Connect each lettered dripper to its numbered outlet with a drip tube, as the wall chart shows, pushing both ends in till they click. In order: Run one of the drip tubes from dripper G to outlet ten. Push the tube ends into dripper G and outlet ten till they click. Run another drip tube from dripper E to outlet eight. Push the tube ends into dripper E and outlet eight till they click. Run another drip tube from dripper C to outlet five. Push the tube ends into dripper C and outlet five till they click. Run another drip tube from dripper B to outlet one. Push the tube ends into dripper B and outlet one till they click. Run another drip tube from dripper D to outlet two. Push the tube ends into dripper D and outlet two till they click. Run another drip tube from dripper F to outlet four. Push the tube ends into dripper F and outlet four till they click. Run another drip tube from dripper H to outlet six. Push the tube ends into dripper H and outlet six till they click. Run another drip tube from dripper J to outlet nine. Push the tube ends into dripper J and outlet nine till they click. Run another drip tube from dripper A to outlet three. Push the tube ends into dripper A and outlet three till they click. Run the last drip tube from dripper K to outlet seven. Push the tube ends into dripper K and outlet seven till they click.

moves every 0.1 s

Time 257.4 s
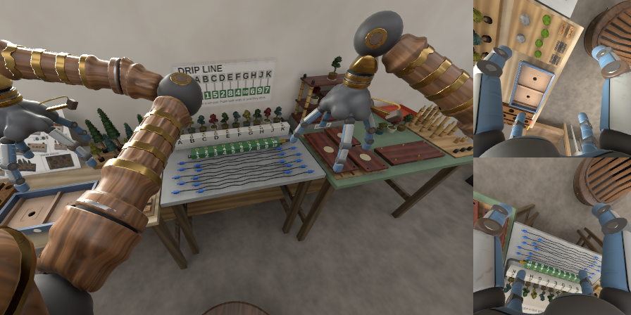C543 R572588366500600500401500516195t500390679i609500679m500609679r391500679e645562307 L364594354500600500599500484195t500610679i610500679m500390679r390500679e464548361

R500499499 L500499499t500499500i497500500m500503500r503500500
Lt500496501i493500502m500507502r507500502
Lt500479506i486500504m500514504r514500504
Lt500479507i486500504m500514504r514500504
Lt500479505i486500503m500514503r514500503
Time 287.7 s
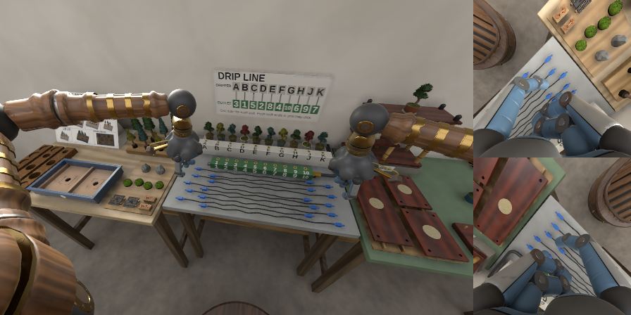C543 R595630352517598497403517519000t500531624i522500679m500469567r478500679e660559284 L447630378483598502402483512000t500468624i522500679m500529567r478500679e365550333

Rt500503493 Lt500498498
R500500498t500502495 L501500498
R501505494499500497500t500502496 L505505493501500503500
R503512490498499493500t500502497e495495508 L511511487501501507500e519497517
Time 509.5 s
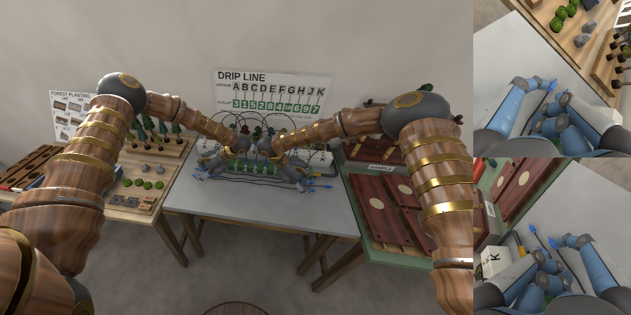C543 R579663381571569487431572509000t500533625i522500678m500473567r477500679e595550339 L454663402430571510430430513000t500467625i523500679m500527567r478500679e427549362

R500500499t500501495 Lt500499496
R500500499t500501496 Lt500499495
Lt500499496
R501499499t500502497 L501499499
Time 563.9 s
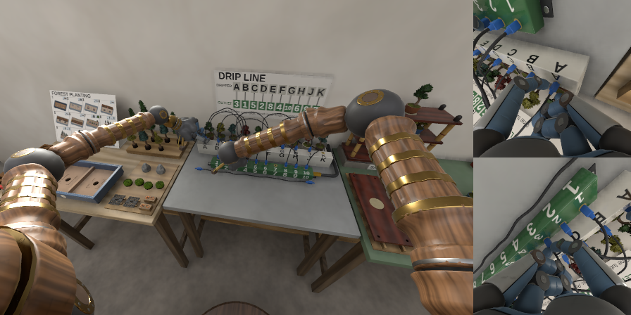C543 R499657422509572569509430571000t500532624i508501676m500473567r488499678e577551344 L456650455557571540442570458000t500467625i522500678m500527567r478499678e368586335

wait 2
L501500500
Lt500499496
Lt500499495
Lt500499496
hold
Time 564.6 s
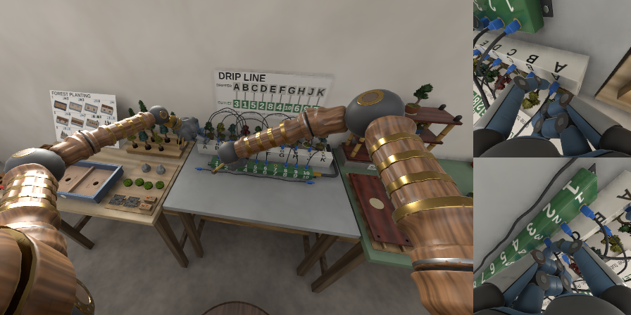C543 R499657422509572569509430571000t500532624i508501676m500473567r488499678e577551344 L456650455557571540442570458000t500468625i522500678m500527567r478499678e368586335

Rt500501495i506500501r494500501 Lt500498497
hold
Ri506499501r494499501
Rt500502496i506496501r494498500
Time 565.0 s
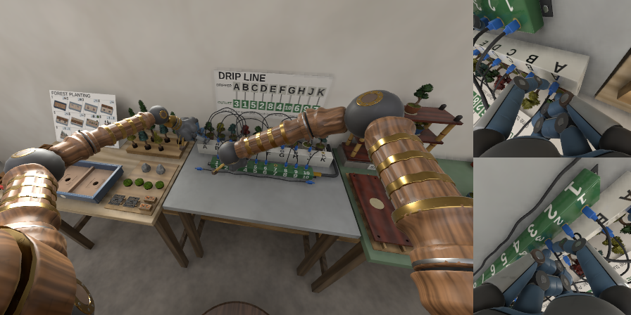C543 R499658422509572569509431572000t500532624i512503676m500473567r483499678e577552344 L456650455557572540442570458000t500467625i522500678m500527567r478499678e368586334

Rt500502497i506493500r494499500
Rt500502497i506492500r495500500 Lt500499496
Ri506494500r498501500 Lt500499495
Rt500501495i507500501 Lt500499496
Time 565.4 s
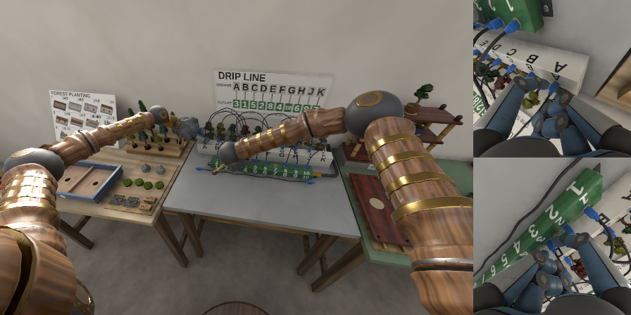C543 R500659422509572568509431572000t500532624i520495676m500473567r478499678e577552344 L456650455557572540442570458000t500467624i522500678m500527567r478499678e367586334

Ri504504502
Ri502505502r500500501 Lt500498497
Rt500501495i499503502
hold
hold
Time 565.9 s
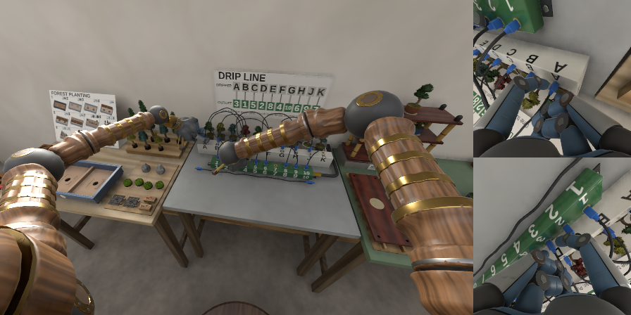C543 R500659422509572568509431572000t500532624i523500679m500473567r478499679e577552344 L456650455557572540442570458000t500467626i522500678m500527567r478499678e367586334

R501493492t500502496e500494499 L495493494
R502487485e503490498 L489487489t500499496
R508479477500498500500t500502497e514482495 L483481482500501501500t500499495e485490488
R516475471498494500500t500502497e526474490 L482479478499503502500t500499496e485486487
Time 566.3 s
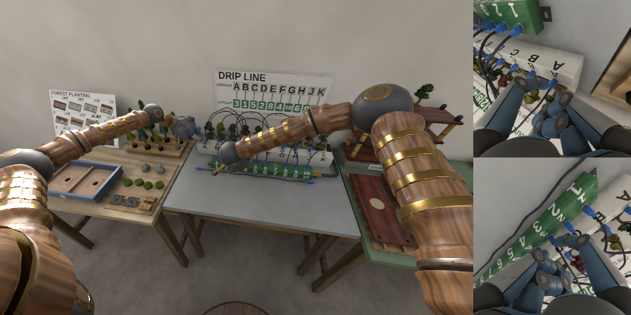C543 R501654416508572568508431572000t500532625i522500679m500473567r478499679e580546342 L451646450557572540442570458000t500467624i522500678m500527567r478499678e363583330

R524476474491489501500t500502497e542475485 L485480479496506507500
R528480480484485501500e553484481 L491484482492509513500t500498497
R532484485482483500500 L496488484490510516500
R533485487481482499500 L498491484490510516500
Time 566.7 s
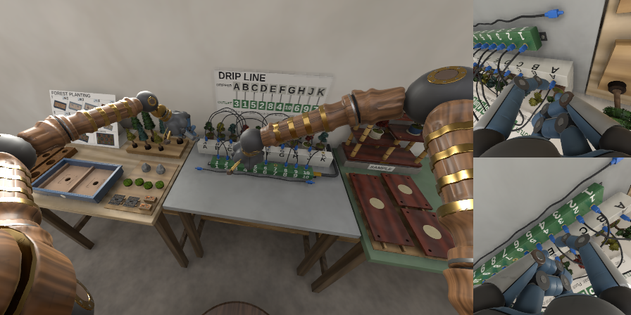C543 R512645406496584554492446584000t500533625i522500679m500473567r478499679e600536334 L445639442548583527427555460000t500467626i522500678m500527567r478499678e362570331

R533486488482482498500t500501495 L498492484491509516500
R533487490483483497500 L499494484492509516500
R535488491483483496500e530515490 L501496484492509516500t500499496e525474520
R539490491482483495500t500502496e527522493 L503498484493509517500t500499495
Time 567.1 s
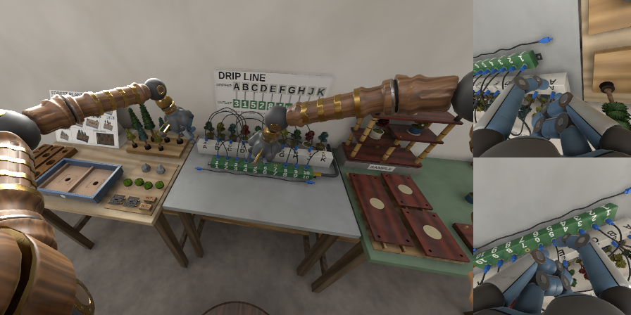C543 R526640401490595530467469589000t500532624i522500679m500473567r478499679e614533327 L444638435531594511412533465000t500467625i522500678m500527567r478499678e369558338

R543493491482482494500t500502497 L506500484494510519500t500499496
R543494492483481492500 L507502484494510519500
R544496493483482490500e498511505 L507503484494510519500t500498497
R543497494484482489500e491506508 L508506483495510519500
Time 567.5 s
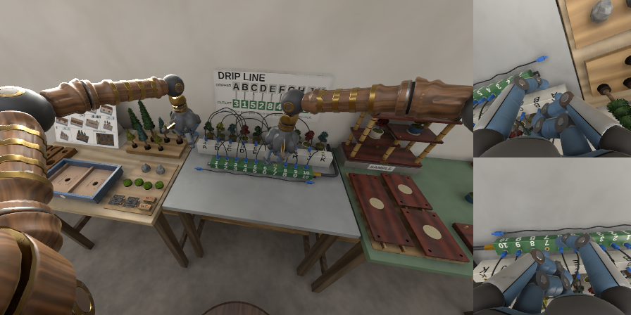C543 R544638397496600503442496581000t500533626i522500679m500473567r478499679e619538325 L444639428505600500403505477000t500467625i522500678m500527567r478499678e379549344

R543498495485481488500e486506511 L509507484496510520500
R542499495485481486500t500501495e482505512 L510509484497510520500
R541502496486481485500e479504513 L512510485498510520500
R538504496488481484500 L512511486498510520500t500499496
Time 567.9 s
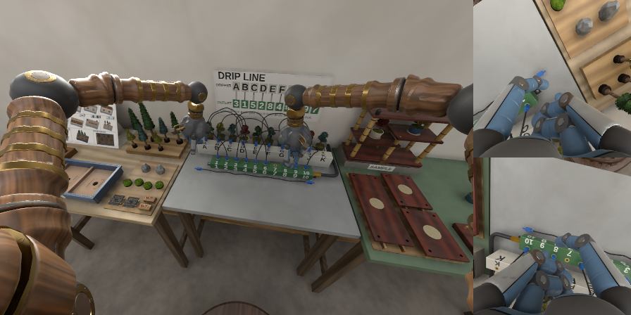C543 R563638394517597483423523560000t500533624i522500679m500473567r478499679e614538328 L447643421476597497403476492000t500467625i522500678m500527567r478499678e393544351

R536507497490481483500t500502497 L512513487499510520500t500499495
R532509497491481482500 L512515487500510520500t500499496e544503517
R528511497492481482500t500502497 L512517488501510519500e545505516
R524512498493481481500 L512518489501510519500t500498497e546510515
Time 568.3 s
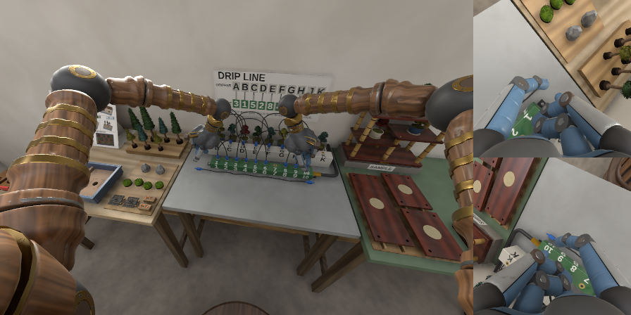C543 R578642393545587479419549532000t500533626i522500679m500473567r478499679e607540332 L451649416450586503414450506000t500467625i522500678m500527567r478499678e410543358

R520515498494483481500 L512520490502509519500
R515519498495486482500e473513514 L513523491502507518500
R509521498497490487500t500501495 L511524493502505513500
R503520499499495493500 L509522495
